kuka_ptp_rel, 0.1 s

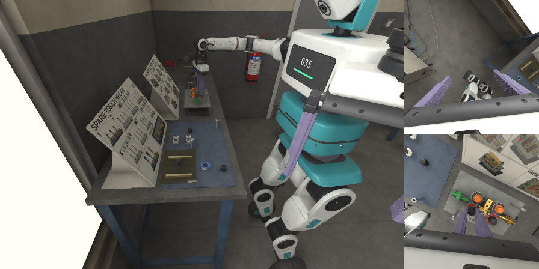R joints 61 80 -59 98 -94 93 3, 410 -477 116, 0 0 -100, 24 -97 0, 22. L joints 156 79 -121 117 -63 114 -89, 306 378 323, 0 0 -100, 76 -65 0, 128. Torso joints 382. Base. Camera 532 523 542, -11 -80 -59, -99 13 1

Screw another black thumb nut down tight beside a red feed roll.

R: PTP_REL {A1 -0.35, A2 -0.02, A3 0.39, A4 0.04, A5 -0.07, A6 0.04, A7 11.27}
R: GRIP(13.8)
